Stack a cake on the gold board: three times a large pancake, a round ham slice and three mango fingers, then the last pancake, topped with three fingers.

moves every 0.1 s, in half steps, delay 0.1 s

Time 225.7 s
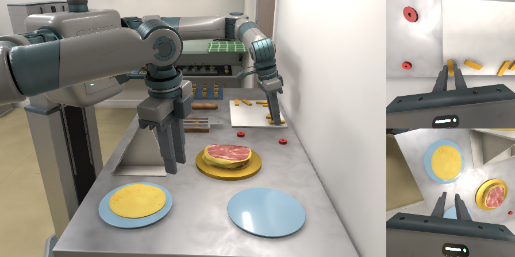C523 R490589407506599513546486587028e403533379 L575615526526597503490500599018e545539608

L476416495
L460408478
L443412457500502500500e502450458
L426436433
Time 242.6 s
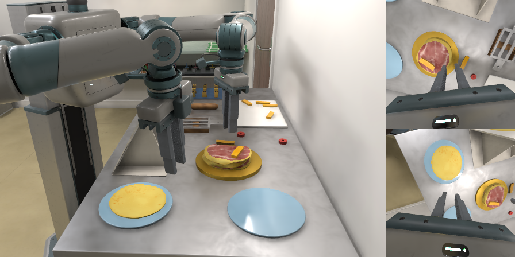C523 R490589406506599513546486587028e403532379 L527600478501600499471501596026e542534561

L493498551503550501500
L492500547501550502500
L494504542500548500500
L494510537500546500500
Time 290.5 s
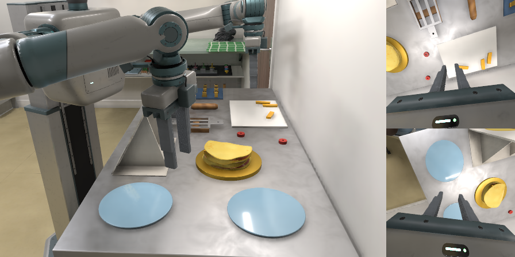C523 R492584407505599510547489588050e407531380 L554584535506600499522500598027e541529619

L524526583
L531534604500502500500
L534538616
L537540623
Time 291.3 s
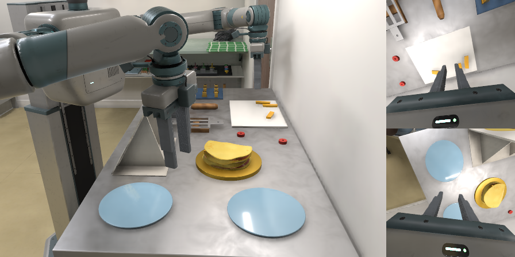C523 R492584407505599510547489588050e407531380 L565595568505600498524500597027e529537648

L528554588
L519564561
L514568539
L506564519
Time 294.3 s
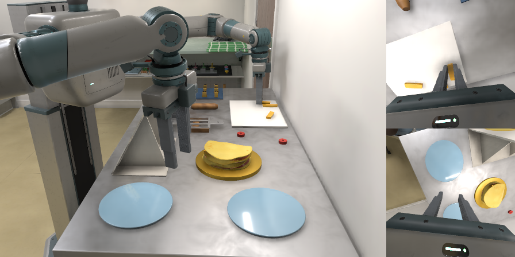C523 R492584407505599510547489588050e407532380 L570616580505600499524500597018e524544655

L497482499500500500505
L497462499
L496432500
L492412497
L486402478500496500500
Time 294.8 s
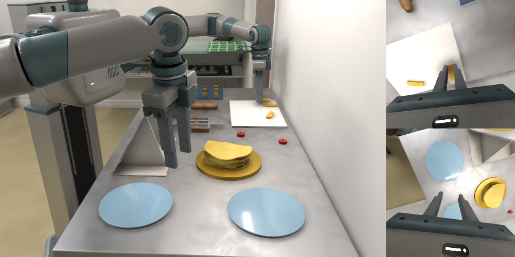C523 R492584407505599510547489588050e407532380 L570612580505600499524500597018e524543656

L479408455500490500500
L471432425500480500500
L466458404500470500500e546478429
Re505494502 L459480387501464502500
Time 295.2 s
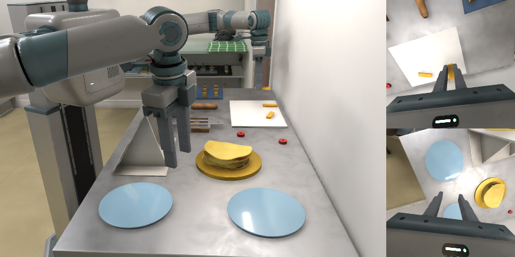C523 R492584407505599509547489588050e407532380 L567597573506600499517500598018e528538649

L456488375500460500500
L455490372500460500500
L454492370500460500500
L454494370498460501500
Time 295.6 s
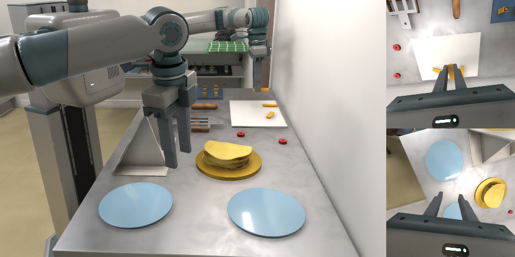C523 R492584407505599509546489588050e407531380 L561595556505600500499500600018e535535638

L455494367498460501500
L453494368498462501500
L453494368499462498500
L453494368499462498500
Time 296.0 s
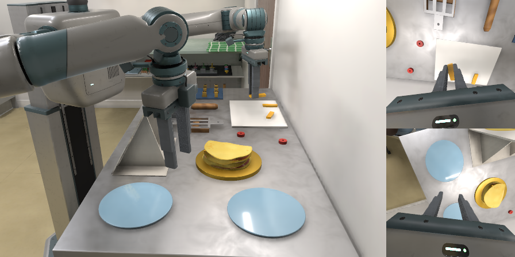C523 R492584407505599509547489588050e407531380 L554595536505600502477500597018e542534619

L453494368499460498500
L453494368497460499500
L452494366498460501500e505488361
L454492365498460501500
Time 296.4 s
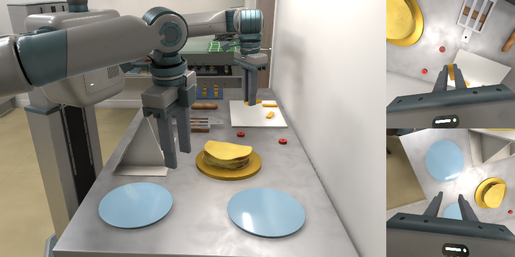C523 R492584407505599510547489588050e407531380 L547594515505600503457499590018e545533598

L454492365497460499500
L453494368497462499500
L454496370497462499500
L453496372499462498500
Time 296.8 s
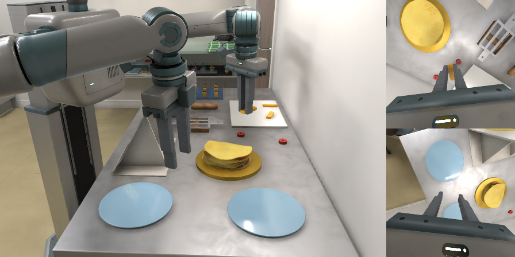C523 R492584407505599510547489588050e406530380 L540593493504600504439499579018e544531576

L453496372499462498500
L455494378499462498500
L458494385497464499500
L465496402497466499500
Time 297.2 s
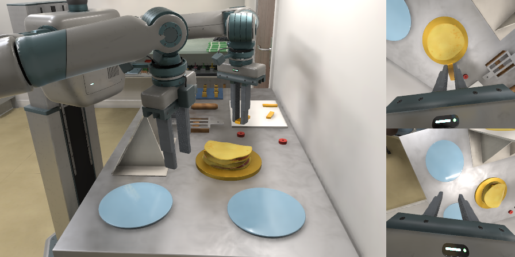C523 R492584407505599510547489588050e406530380 L533593473503600505424499565018e539530554

L470500419497470499500
L475508435497476499500
L479518446497482499500
L485530459
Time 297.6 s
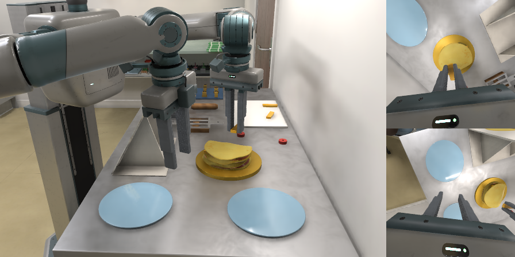C523 R492584407505599510547489588050e407530380 L528593458503600505414500550018e533530540

L490540472
L494542485
L498540494
L497532499
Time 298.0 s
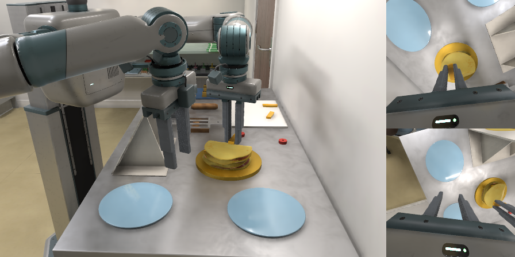C523 R492584407505599510547489588050e407530380 L526598452503600505411500546018e530533535

L497528503
L499518503
L499512503
L501506502
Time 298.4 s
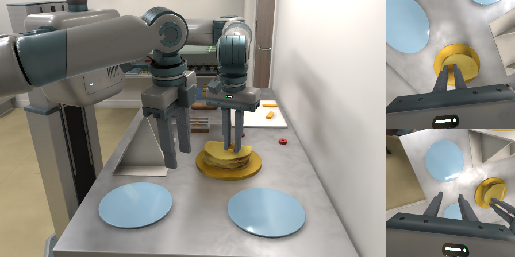C523 R492584407505599510546489588050e407530380 L526604452503600504411500547018e530536534

hold
hold
hold
hold
hold
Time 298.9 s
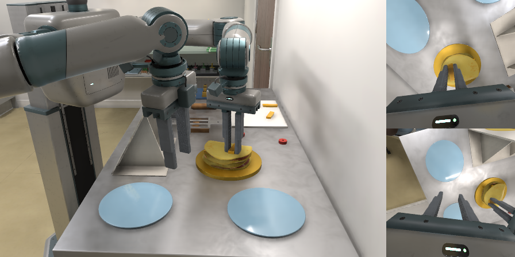C523 R492584407505599510547489588050e407530380 L526604452503600504411500547018e530537534

L498498505
hold
L500498506
hold
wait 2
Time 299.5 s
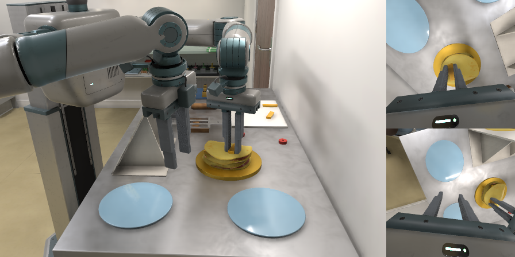C523 R492584407505599510547489588050e407530380 L527605452503600504412500547018e530537535

hold
L499498503500500500514
L499498503500500500512
hold
hold
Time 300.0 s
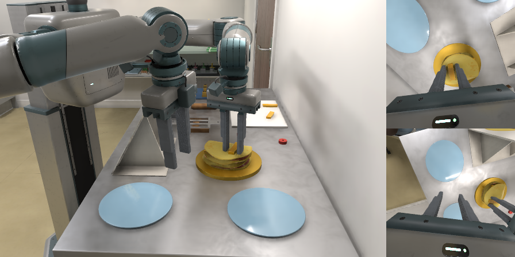C523 R492584407505599510546489588050e407530380 L527605452503600504412500547030e530537535

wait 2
L499494503
L499486503
L498476501
L498464501
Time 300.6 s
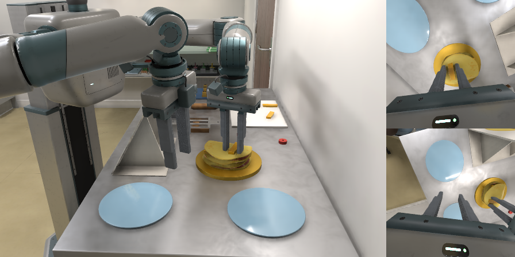C523 R492584407505599510546489588050e407530380 L527604452503600504412500547030e530537535

L496460502
L497462503
L497472503
hold
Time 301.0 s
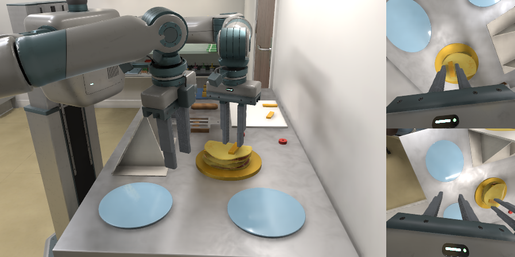C523 R492584407505599510546489588050e407530380 L526598452503600504412500547030e530533534

hold
hold
hold
L506498519500504500504
L514498538500510500500
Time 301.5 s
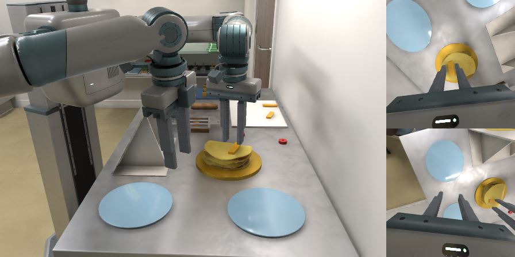C523 R492584407505599510547489588050e407530380 L526597452503600504412500547030e530532534

L525498565501518497500
L535498589501524497497
L544498610501530497500
L547498623503534497500
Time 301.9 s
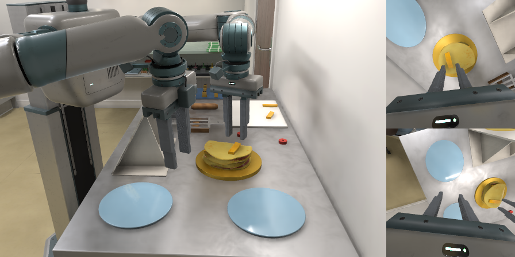C523 R492584407505599510546489588050e407530380 L530597462504600504416501555031e534532542

L551500631503536497500
L552500634503536497500
L555500635504536498500
L556500637504538498500
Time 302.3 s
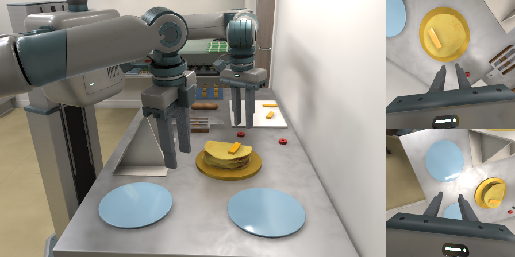C523 R492584407505599510546489588050e406530380 L539597481507600504429503570031e541532561

L553498636504538498500
L553498636503538497500e513498633
L552498634503538497500
L554498634503538497500
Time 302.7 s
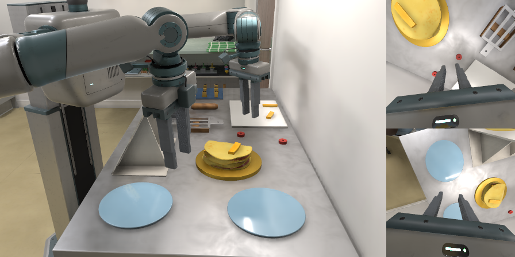C523 R492584407505599510546489588050e406530380 L547597502510599503445503583031e545533582

L554498634503538497500
L552498634505536496500
L552498634505536496500
L552498634505536496500
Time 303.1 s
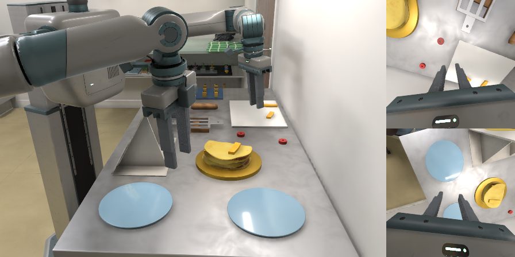C523 R492584407505599510546489588050e406531380 L556597523513599502463502593031e545533604

L552498634503538497500e468504626
L550498635503538497500
L550498633503538497500
L551498631503538497500
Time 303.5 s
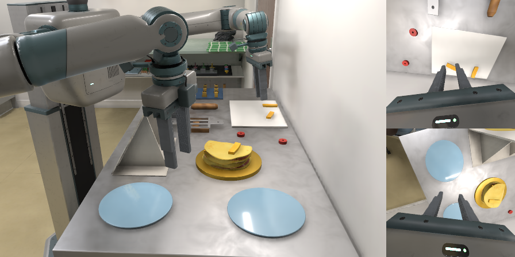C523 R492584407505599510546489588050e406530380 L564597544515599501483502598031e540534624

L547500623503538497500
L544504614502536495500
L538518595503528497500
L534536575501520497500
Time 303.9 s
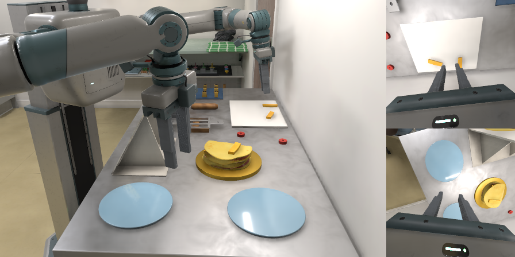C523 R492584407505599510546489588050e406530380 L573598564517599498505501600031e531536645

L527552549
L522564527
L515564511e501518497
L510558502
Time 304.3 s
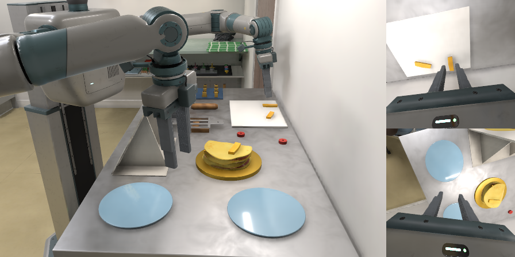C523 R492584407505599510547489588050e407530380 L577607571517599498510500600031e529540649

L508546499
L504538500
L504526498
L502518499
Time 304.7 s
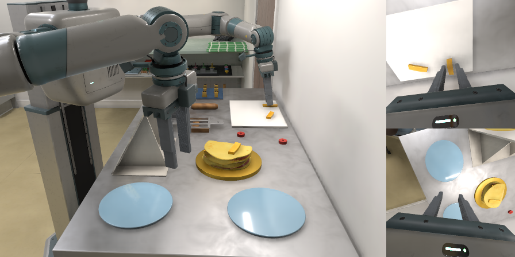C523 R492584407505599510547489588050e406530380 L578614571517599498510500600031e529541648

hold
hold
hold
hold
hold
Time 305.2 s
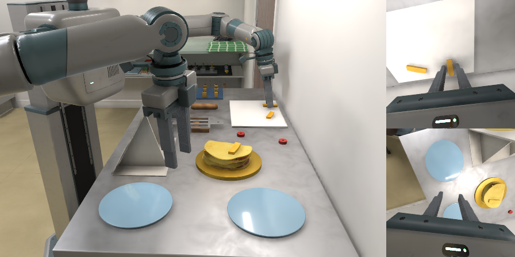C523 R492584407505599510547489588050e406530380 L579616570517598498510500600031e529542648

hold
L497498499
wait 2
L497498499502500499496
hold
L497498499500500500496
hold
L498498501500500500496
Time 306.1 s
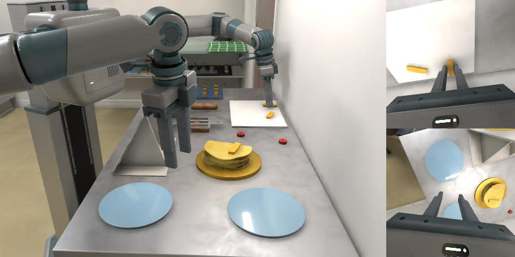C523 R492584407505599510547489588050e406530380 L578616570517598498510500600023e529542648

hold
L498498501500500500496
hold
L498498501500500500496
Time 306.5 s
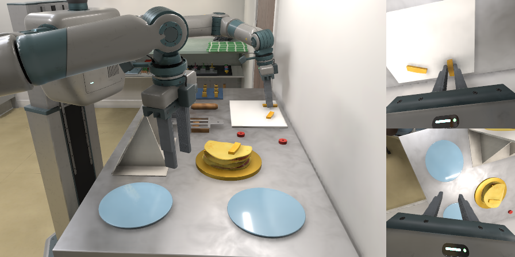C523 R492584407505599510546489588050e406530380 L579616570517599498510500600018e529542648

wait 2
L496482500500500500505
L494462500
L489432500
L484410498
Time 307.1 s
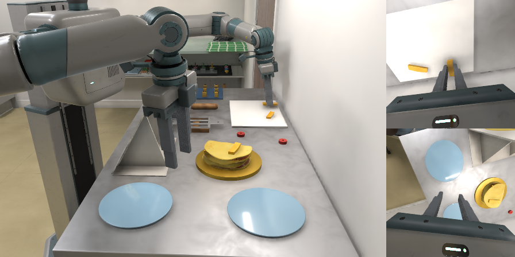C523 R492584407505599510547489588050e406530380 L578613570517599498510500600018e529542648

L473400483500498500500
L463404464500492500500
L452428438500482500500e528468449
L445454415500470500500
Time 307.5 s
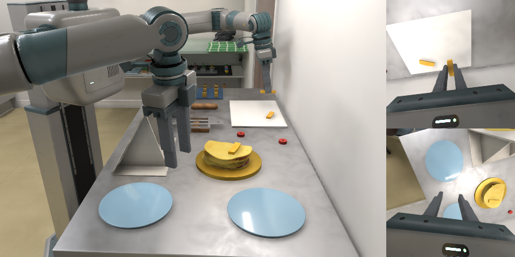C523 R492584407505599509547489588050e406530380 L574598567518598498507500600018e529537648

L440478397500464500500
L435488386500462500500e549480395
L433494381500462500500
L432494379500462500500
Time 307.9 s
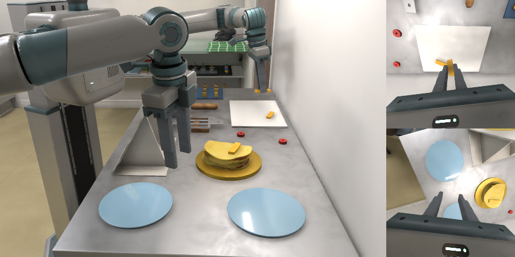C523 R492584407505599510547489588050e407530380 L565594551518598502489500599018e536533636

L432494379500462500500
L429496378498462501500
L429496378498462501500e528488360
L429496378498462501500
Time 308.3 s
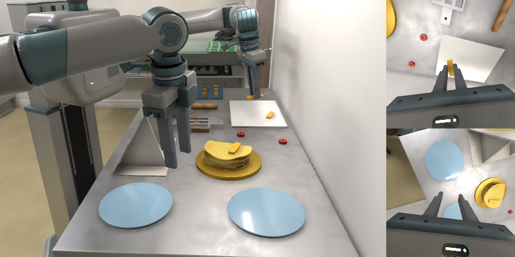C523 R492584407505599510547489588050e406530380 L555594532517598506468500595018e542531616

L429492378498462501500
L430492380500462500500
L430492380500462500500
L432494379499462498500
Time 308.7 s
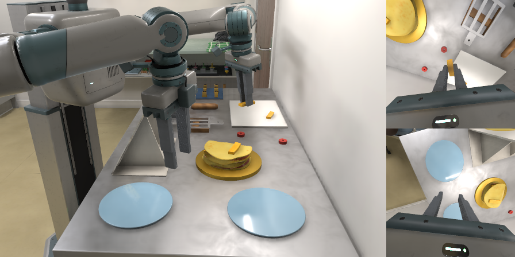C523 R492584407505599510547489588050e406530380 L544593513515598509449500586018e545529594

L430494380497462499500
L430494380497462499500e476492360
L430494380498462501500
L431496382498462501500
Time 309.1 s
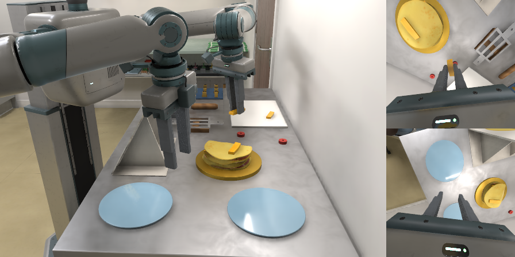C523 R492584407505599510546489588050e406530380 L532592491513598512430500572018e542527566

L434496389498464501500
L437496396497466499500
L445498410497468499500
L455502424497470499500
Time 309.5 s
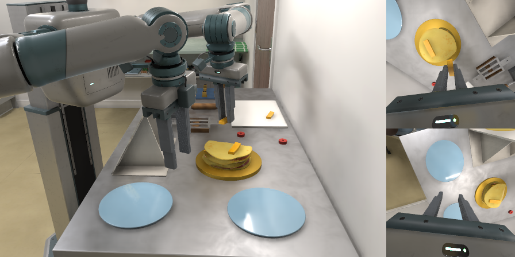C523 R492584407505599510547489588050e406530380 L522592474510598515418500557018e536527547

L463510438499476498500
L470520450500482500500
L477532462
L484540472
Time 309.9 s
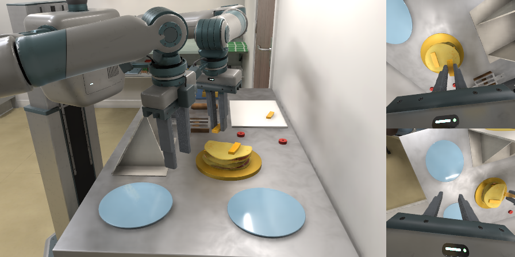C523 R492584407505599510546489588050e407530380 L517595464508598516412500547018e531529537

L491542484
L495540493497500499500
L497534499
L499526503
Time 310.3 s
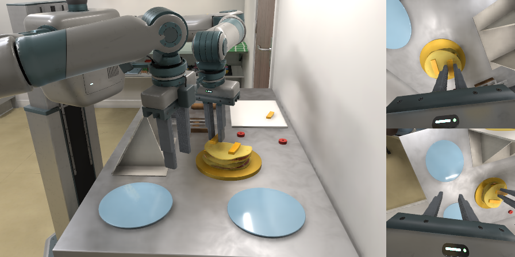C523 R492584407505599510547489588050e407530380 L516601462508598516412500547018e530532535

L499518503
L499514503
hold
hold
